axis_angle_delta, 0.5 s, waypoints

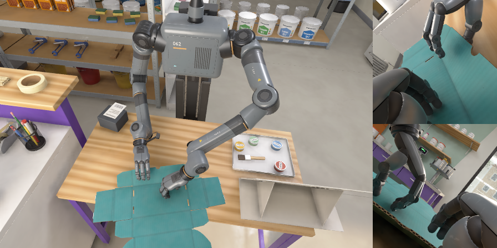R 525 -148 833, 55 16 -82, 79 23 57, 30, tips 17 23 123, 26 70 125, 6 70 125, -15 70 121. L 569 -21 819, 0 0 -100, -40 92 0, 31, tips 17 -23 124, 26 -70 125, 6 -70 124, -15 -70 121. Base. Camera 1028 69 1752, -68 -6 -73, -12 99 3

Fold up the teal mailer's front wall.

right position: 0.1 0.0 -0.1; rotation: 0.06 -0.24 -0.97 0.2; gripper: 1.7; thumb: 0.0 0.1 0.0; index: -0.1 -0.9 0.0; middle: 0.0 -1.1 0.0; ring: 0.0 -1.0 0.0
left position: 0.0 0.2 -0.4; gripper: 3.2; thumb: -0.1 0.1 -0.1; index: 0.0 0.0 0.0; ring: 0.0 0.0 0.0
base: 0.0 0.0 0.0
